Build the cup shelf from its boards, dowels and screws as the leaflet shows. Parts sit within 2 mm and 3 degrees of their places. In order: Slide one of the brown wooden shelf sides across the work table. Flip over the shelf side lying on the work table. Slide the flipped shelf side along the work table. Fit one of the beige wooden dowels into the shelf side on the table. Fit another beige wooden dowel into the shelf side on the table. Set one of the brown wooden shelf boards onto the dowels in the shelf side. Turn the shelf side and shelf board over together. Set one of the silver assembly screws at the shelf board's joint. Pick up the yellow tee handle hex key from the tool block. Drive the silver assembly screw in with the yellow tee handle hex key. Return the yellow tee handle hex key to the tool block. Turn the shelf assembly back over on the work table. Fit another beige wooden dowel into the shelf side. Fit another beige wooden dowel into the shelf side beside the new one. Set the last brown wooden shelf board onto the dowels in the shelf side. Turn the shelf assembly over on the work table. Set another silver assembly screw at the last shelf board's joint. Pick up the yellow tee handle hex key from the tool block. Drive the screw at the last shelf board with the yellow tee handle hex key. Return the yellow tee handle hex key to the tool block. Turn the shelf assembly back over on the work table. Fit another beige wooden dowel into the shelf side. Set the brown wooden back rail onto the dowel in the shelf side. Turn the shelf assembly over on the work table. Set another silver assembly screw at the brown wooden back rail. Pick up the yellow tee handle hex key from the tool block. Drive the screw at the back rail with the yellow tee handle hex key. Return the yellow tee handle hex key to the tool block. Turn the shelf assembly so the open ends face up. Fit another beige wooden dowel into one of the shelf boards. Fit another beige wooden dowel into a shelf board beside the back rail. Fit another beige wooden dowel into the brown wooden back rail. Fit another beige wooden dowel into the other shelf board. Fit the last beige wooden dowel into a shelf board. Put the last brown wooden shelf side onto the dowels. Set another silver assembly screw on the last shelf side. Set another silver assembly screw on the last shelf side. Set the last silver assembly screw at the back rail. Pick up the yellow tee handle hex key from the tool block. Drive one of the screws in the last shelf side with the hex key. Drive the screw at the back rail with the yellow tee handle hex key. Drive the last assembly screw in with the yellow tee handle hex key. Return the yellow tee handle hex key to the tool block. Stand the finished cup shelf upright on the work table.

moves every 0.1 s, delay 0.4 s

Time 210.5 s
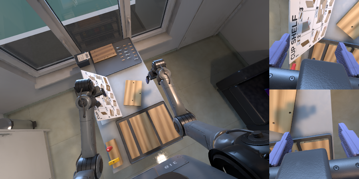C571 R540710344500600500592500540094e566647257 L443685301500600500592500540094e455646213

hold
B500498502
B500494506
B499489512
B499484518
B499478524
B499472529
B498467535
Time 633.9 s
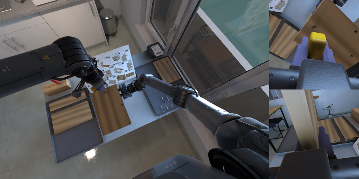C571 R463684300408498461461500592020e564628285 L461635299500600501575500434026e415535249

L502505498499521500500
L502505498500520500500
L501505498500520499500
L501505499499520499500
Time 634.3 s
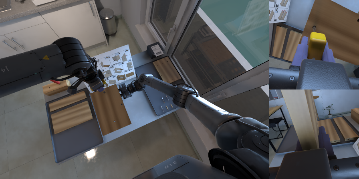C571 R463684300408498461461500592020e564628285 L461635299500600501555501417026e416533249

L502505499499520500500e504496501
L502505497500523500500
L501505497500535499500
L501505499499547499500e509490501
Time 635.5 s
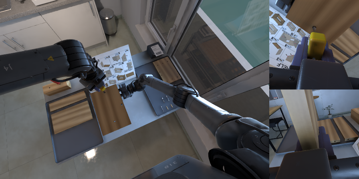C571 R463684300408499461461500592020e565628285 L461635300499600501429500429026e422525249

L502505497500554499500e499503501
L503505497499554499500e498503501
L502506497499554499500e498504502
L502506497499554499500e497505502
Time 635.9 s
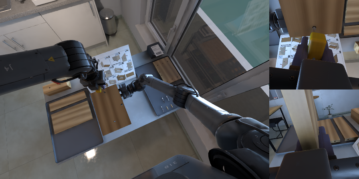C571 R463684300408499461461500592020e565628285 L461635300499600500400499499026e423525249

L502506497499554499500e499504501
L503506496499554500500e500504501
L503506496499554500500
L501506497498554499500e499503501
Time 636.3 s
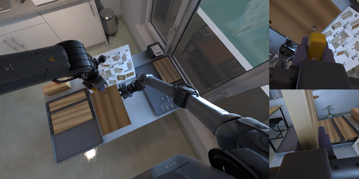C571 R463684300408499461461500592020e565628285 L461635299499600501427498569026e423524249

L501506497498554499500e497505501
L501506497499550499500
L501506497499532499500
L502506497499514500500
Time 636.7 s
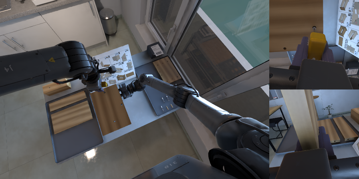C571 R463684300408499461461500592020e565628285 L461635299498600502495498600026e423524249

hold
hold
L501503498498501499500
L501501498498499499500
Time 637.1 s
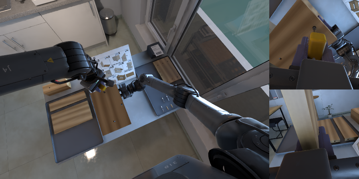C571 R463684300408499461461500592020e565628285 L461635299500600502555499584026e423523248

L501498499
L501495499500497499500
L501495500500478499500
L501497500500457500500
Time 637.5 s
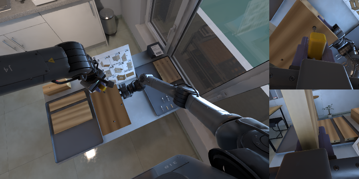C571 R463684300408499461461500592020e565628285 L461635299499600501556499583026e423523249

L501500500500449500500
L501500501500448500500
L501500501500448500500
L500500501500448500500e493511501
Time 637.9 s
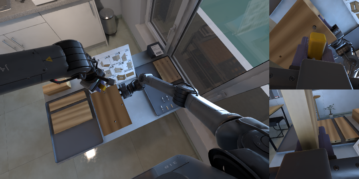C571 R463683300409499460460499591020e564627286 L462634299500600501542499591026e422524248

L500501501500447500500
L500500501500447500500
L499500501500448500500
L499500501500447500500e494510500
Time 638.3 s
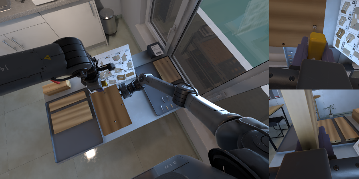C571 R463683300409499460460499591020e564627286 L462634299500600500464500593026e418530249

L500500500500447500500
L499500500500448500500
L499500500500447500500e497504499
L499500500500447500500e500498499
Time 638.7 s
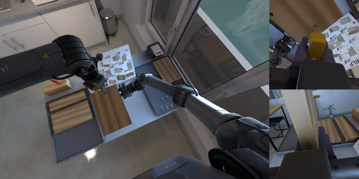C571 R463684300409499460460499591020e564627286 L462634299500600500408500538026e415536249

L499500500500448500500e499500500
L499500500500447500500e500498500
L499500500500447500500
L500500500500448500500e500499499
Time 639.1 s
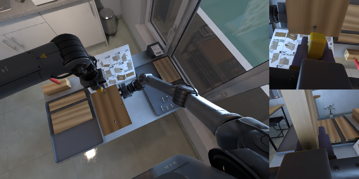C571 R463684300409499460460499591020e564627286 L461634299500600500409500459026e413539249

L500499500500447500500e501498499
Re500500500 L500499500500447500500e500498500
L499500499500448499500e500498500
L499500499500448499500e499500500
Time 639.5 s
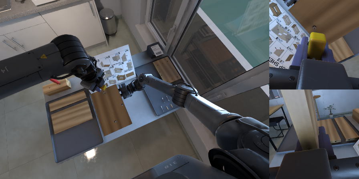C571 R463684300409499459459499591020e563627286 L461634299500600500468500405026e413540249

L500500500500447500500e500499500
L500499501499447500500
L500499499500447499500e500501500
L500500499500451500500e500496499
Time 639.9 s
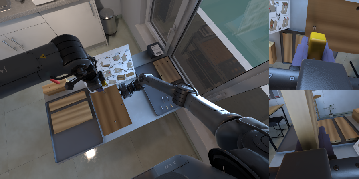C571 R463684300409499459459499591020e563627286 L461634299500600500546500411026e413538249

L500499500500470500500
hold
L500500500500498500500
hold
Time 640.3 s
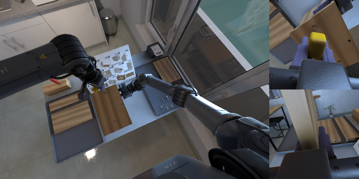C571 R463684300409499459459499591020e563627286 L461634299501600500596500473026e413539249

hold
L499500501500499500500
L499500501500498500500
L499501500
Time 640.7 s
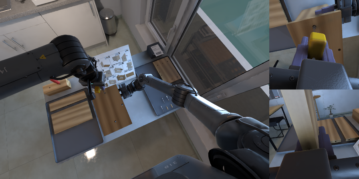C571 R463684300409499459459499591020e563627286 L461634298500600501600500500026e413539249

L499502500
L500503500
L500503500
L500503500
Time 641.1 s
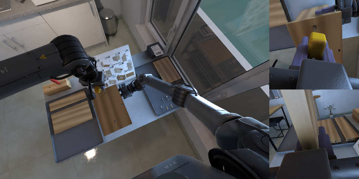C571 R463684300409499459459499591020e563627286 L461634299500600501600500502026e413540249

L500504500
L500502500
hold
hold
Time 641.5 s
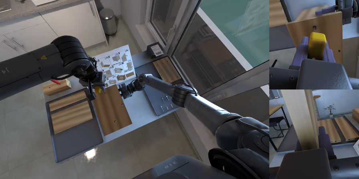C571 R463684300409499460460499591020e563627286 L461635299500600501600500502026e413540249

L500504499
L500505500500503500500
L500505499500521500500
L500505499500540500500e505492500
L501506499500549501500
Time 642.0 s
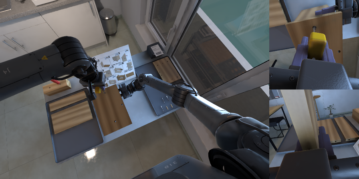C571 R463684300409499460460499591020e563627286 L461636299501600501600499502026e413541249

L501506498500551501500
L501506498500540500500e505492501
L501506499499527500500
L501506498499521500500
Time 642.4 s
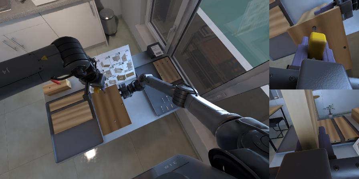C570 R463684300408499461461500592020e564628285 L461636299501600501596499474026e413539249

L501506497500520500500
L501506497500521500500
L501505499499521500500
L501505498499520500500
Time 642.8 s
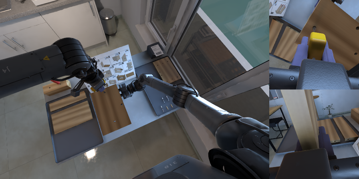C571 R463684300408499461461500592020e564627285 L461636299500600501569500427026e416534249

L502505497500520500500
L502505497500520500500e504496500
L501505499499521499500
L501505498499521499500
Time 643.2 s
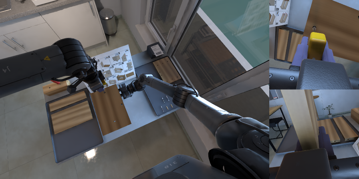C571 R463684300408499461461500592020e564628285 L461636299500600501548500412026e416533249

L502505499499522500500
L502506499499534500500
L501506499499547499500e509490501
L501506498500553499500
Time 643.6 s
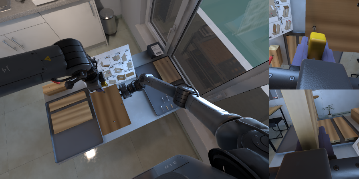C571 R463683300408499461461500592020e565628285 L461635299500600501524501403026e418531249

L503506498500554500500e506495501
L503506498500554500500
L503506497500554500500e501502502
L502506497500553499500
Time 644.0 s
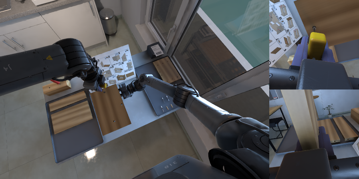C571 R463684300408499461461500592020e565628285 L461635300500600500479500402026e420527249

L502506498499554499500e499504502
L502506498499554499500
L503506498499554500500e500504502
L503506498499554500500
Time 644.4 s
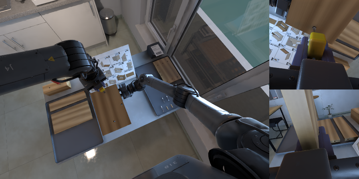C571 R463684300408499461461500592020e565628285 L461636300499600501417500445026e422525249

L502506497499554499500e499503501
L502506497499554499500e497504500
L502506497499554499500e498504501
L502506497499554499500e500502501
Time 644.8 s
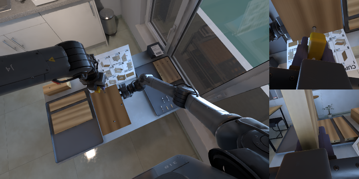C571 R463684300408499461461500592020e564628285 L461636300499600501402499518026e423525249

L501506497499554499500e499503501
L501506497499554499500e500503501
L502506497499554500500e498505502
L501506497499553500500
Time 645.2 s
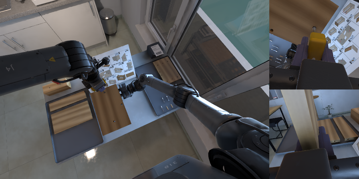C571 R463684300408499461461500592020e565628285 L461636300499600501441498581026e423525249

L501506497499550500500
L500506497499533499500
hold
L501506497499506500500
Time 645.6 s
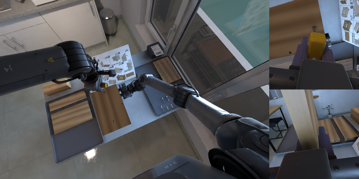C571 R463684300408499461461500592020e565628285 L461636299499600502514499599026e422525249

hold
hold
L502503497499501500500
L502501497499499500500
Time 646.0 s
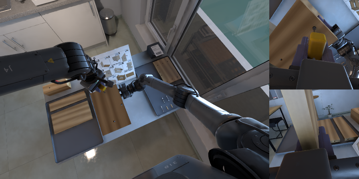C571 R463684300408499462461500592020e565628285 L461636299500600502555498584026e423523249

L501498498
L501495500499497499500
L501495501499478499500
L501497501500457500500
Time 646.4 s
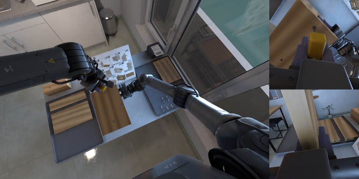C571 R463684300408499461461500592020e564628285 L461636299500600502555499584026e423523249

L500500500500449500500
L500501501500448500500
L500501501500448500500
L500500501500447500500
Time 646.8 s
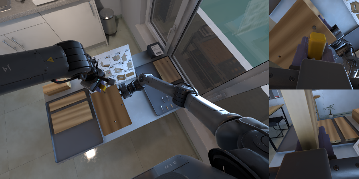C571 R463684300409499460460499591020e563627286 L462635299500600501541499591026e423524249

L500500501500447500500
L500500500500448500500e494511500
L500500501500448500500
L500500501500447500500
